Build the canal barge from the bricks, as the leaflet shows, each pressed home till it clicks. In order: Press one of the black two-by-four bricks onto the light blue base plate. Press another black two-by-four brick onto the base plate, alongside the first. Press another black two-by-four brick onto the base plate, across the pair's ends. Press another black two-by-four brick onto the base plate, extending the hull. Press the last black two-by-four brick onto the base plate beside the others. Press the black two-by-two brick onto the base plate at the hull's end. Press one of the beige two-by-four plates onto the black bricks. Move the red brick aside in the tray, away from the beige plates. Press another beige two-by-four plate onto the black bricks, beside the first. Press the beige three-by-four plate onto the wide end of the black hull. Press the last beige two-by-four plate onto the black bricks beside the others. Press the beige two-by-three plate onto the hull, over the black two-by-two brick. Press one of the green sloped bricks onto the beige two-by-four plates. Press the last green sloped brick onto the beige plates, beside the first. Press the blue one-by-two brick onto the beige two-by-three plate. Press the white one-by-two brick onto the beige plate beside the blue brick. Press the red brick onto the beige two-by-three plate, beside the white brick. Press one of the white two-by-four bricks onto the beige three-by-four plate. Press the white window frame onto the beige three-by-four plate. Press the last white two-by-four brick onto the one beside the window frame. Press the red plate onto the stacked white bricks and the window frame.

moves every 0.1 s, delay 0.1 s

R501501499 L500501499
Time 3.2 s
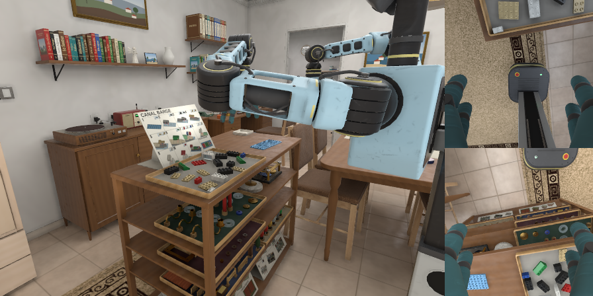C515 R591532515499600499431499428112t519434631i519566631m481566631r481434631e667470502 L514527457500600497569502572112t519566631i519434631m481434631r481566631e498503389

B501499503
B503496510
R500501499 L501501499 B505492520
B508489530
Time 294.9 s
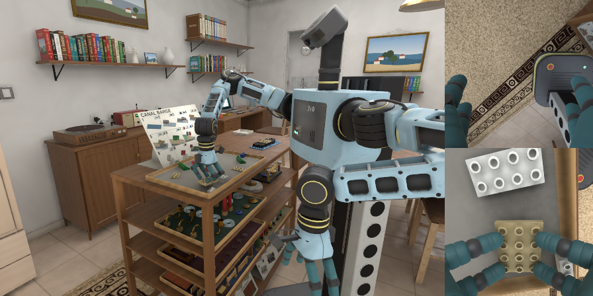C515 R483596477501600499572499430028t519478609i519523609m481523609r481478609e506503536 L546601359503600498480502598112t519566631i519434631m481434631r481566631e610526331

R500486510
R501487517501499499500e516497529
R502489522501497500500
R504491528501496500500m500493495
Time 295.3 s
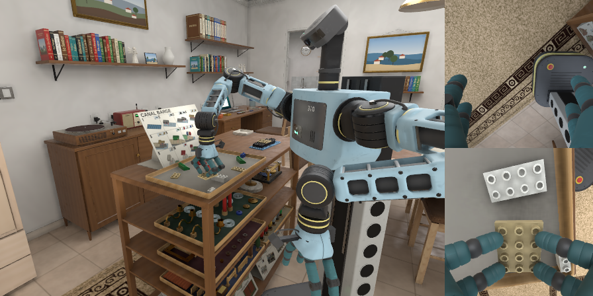C515 R483591481501600499572499431028t519478609i519523609m481523609r481478609e509501539 L546601359503600498480502598112t519566631i519434631m481434631r481566631e610526331

R505493532501495500500
R507495535501493499500
R509495538501491499500
R510495541501489499500
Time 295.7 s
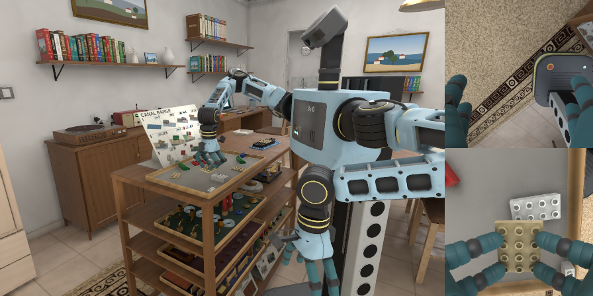C515 R485588492500600500576499435028t519478609i519523609m481523609r481478609e514501549 L546601359503600498480502598112t519566631i519434631m481434631r481566631e610526331

R511496544501488500500e543522552
R512497545501486500500
R513499545501485499500
R513499544501484499500
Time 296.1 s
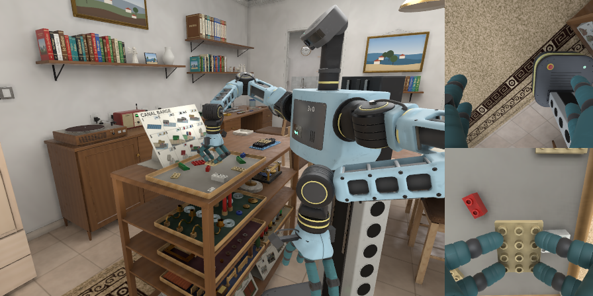C515 R489586506500600499584500446028t519478609i519522609m481522609r481478609e524506562 L546601359503600498480502598112t519566631i519434631m481434631r481566631e610526331

R514500544501483499500
R514500543501482499500
R515501543501481500500e560589525
R516501542501481500500
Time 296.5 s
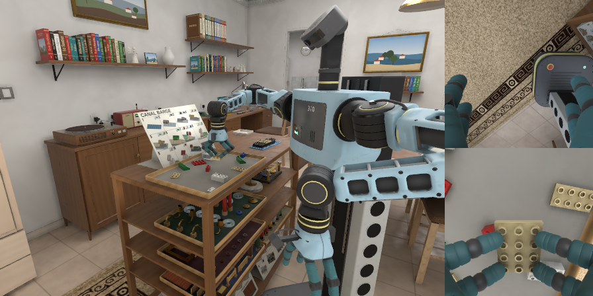C515 R493586521500600499592499462028t519478609i519522609m481522608r481478609e539519575 L546601359503600498480502598112t519566631i519434631m481434631r481566631e610527331

R517502543502482499500
R518502544502482499500
R519502545503482499500e555548494
R521502545503482499500m500494498e555531494
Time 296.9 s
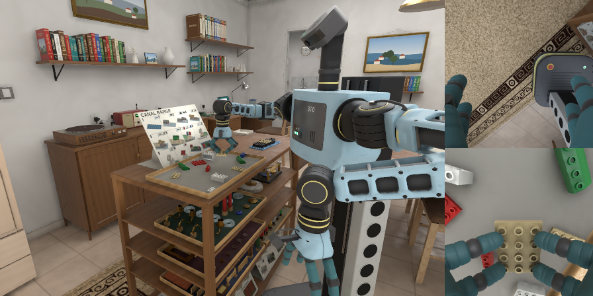C515 R499585534500600498598500482027t519478609i519522609m481522608r481478609e555543579 L546601359503600498480502598112t519566631i519434631m481434631r481566631e610527331

R522501546503482499500e554520493
R522501546502482499500
R522501545502482499500
R522501544502482499500
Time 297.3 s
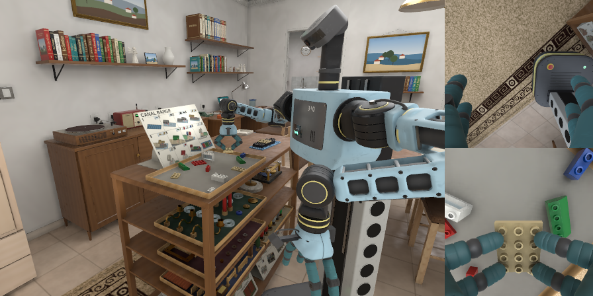C515 R505586548500600499600500501027t519478609i519522609m481521609r481478609e569551577 L546601359503600498480502598112t519566631i519434631m481434631r481566631e610527331

R522500544502482499500
R523500544502482499500
R523499544502482499500
R524500543502482499500
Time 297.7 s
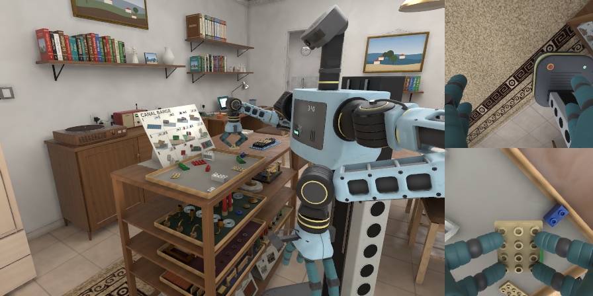C515 R512585562500600500598500521027t519478609i519522609m481521609r481478609e581555574 L546601359503600498480502598112t519566631i519434631m481434631r481566631e610526331

R525500542502482499500
R525500542501482499500
R525500541501482499500
R526500541501482499500
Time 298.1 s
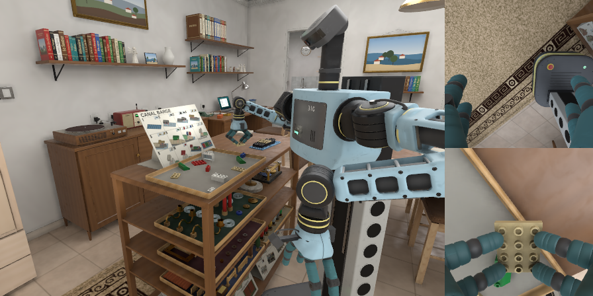C515 R520585576501600501592499539027t519478609i519522609m481521609r481478609e589556570 L546601359503600498480502598112t519566631i519434631m481434631r481566631e610526331

R527499540502482499500
R528500540502482500500e521499490
R528500539501483500500
R529501539501484499500
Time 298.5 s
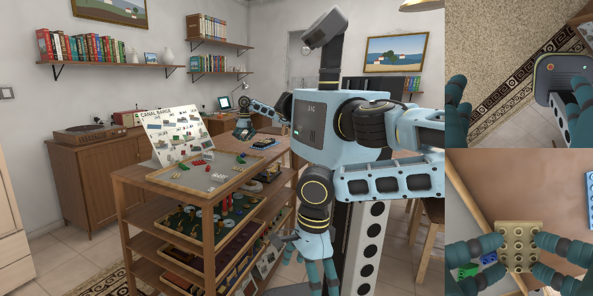C515 R529585589500600501583499556027t519478609i519522609m481521609r481478609e596556568 L546601359503600498480502598112t519566631i519434631m481434631r481566631e610527331

R530501539501485499500
R530501538501487499500
R529501536501489500500
R527501533501490500500
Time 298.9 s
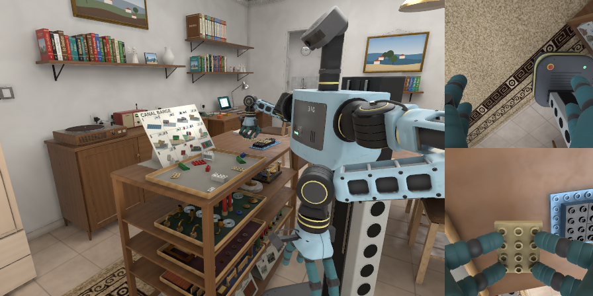C515 R538585601500600501573499569027t519478609i519522609m481521609r481478609e600554566 L546601359503600498480502598112t519566631i519434631m481434631r481566631e610527331

R526502530501492500500
R524502526501494499500
R523503523501495499500e503500497
R520505519e499507496
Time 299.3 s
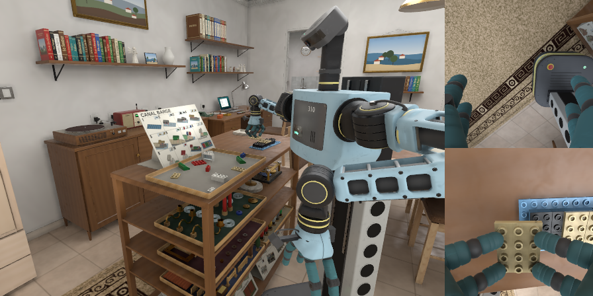C515 R546586611500600501566499575027t519478609i519522609m481521609r481478609e603552565 L546601359503600498480502598112t519566631i519434631m481434631r481566631e610527331

R518507515t500503499m500496498
R513511510m500495497r500506496
R508512506
R504512503t500502499i500496498m500497498r500505497
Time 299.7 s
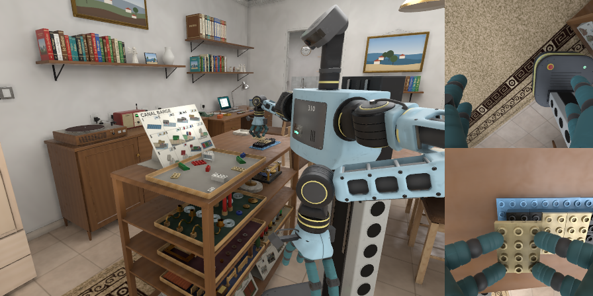C515 R552588616500600502565499576027t519478609i519522609m481521609r481478609e604554563 L546601359503600498480502598112t519566631i519434631m481434631r481566631e609526331

R501511500
R500509499m500497499
hold
R499504499
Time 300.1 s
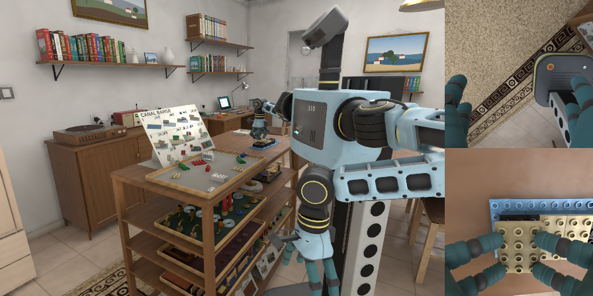C515 R553591617501600502565498576027t519478609i519522609m481522609r481479609e604555563 L546601359503600498480502598112t519566631i519434631m481434631r481566631e609526331

hold
hold
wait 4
R500499498
hold
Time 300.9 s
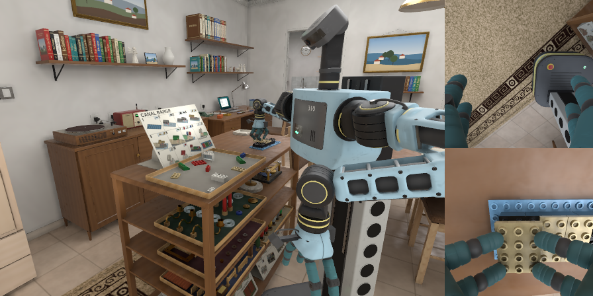C515 R553592617501600502565498576027t519478609i519522609m481522609r481479609e604555562 L546601359503600498480502598112t519566631i519434631m481434631r481566631e609526331

hold
R499500498
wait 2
R499502498501500501500
R498504498
R498506498500500502500
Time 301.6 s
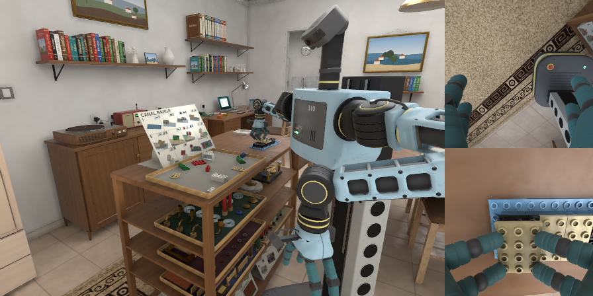C515 R553592617500600502565498576027t519478609i519522609m481522609r481479609e604555562 L546601359503600498480502598112t519566631i519434631m481434631r481566631e609526331

R498506499
R499506499500501501500
R499506499
R499506499
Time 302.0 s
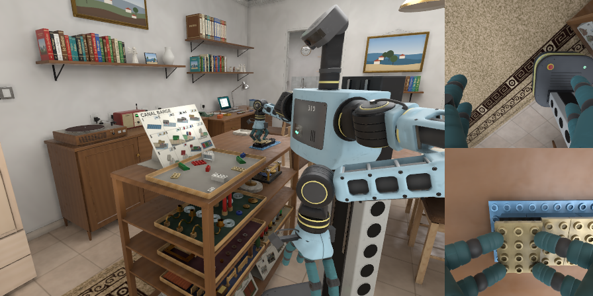C515 R552593617499600502565499576027t519478609i519522609m481522609r481479609e605556562 L546601359503600498480502598112t519566631i519434631m481434631r481566631e609526331

R499506498
R500505498
R500504498
hold
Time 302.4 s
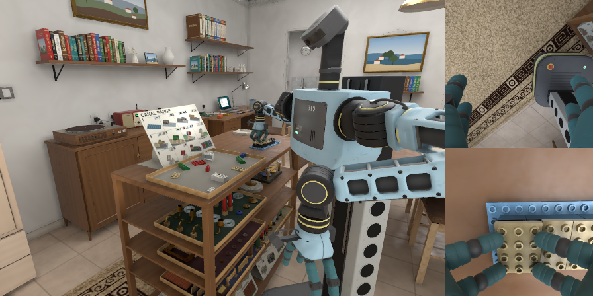C515 R552595617499600503566499576027t519478609i519522609m481522609r481479609e605556561 L546601359503600498480502598112t519566631i519434631m481434631r481566631e609526331

Rt500503499i500495497m500496498
Ri500494497
Rm500495498r500505498
hold
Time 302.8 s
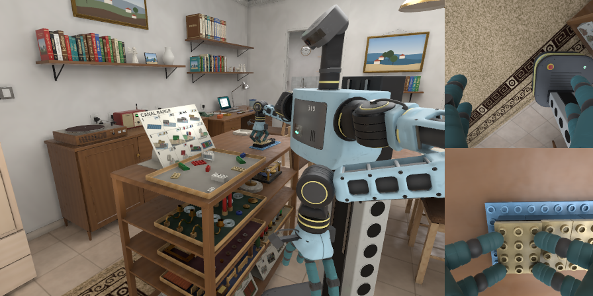C515 R553595617499600503565499576027t519478609i519522609m481522609r481479608e605556561 L546601359503600498480502598112t519566631i519434631m481434631r481566631e609526331

hold
R499503498
R499506498
R499509499
R499511499
R499512499
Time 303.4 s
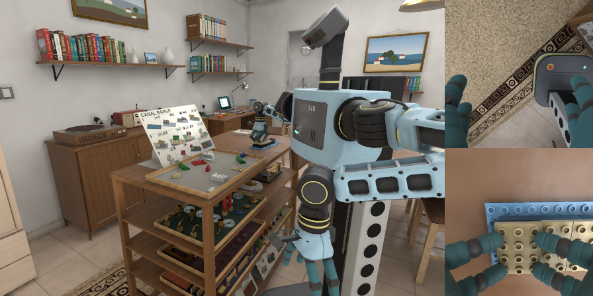C515 R553595617498600503565499576027t519478609i519522609m481522609r481479608e605557561 L546601359503600498480502598112t519566631i519434631m481434631r481566631e609526331

R499513499t500504498
R499513499
R499514499
hold
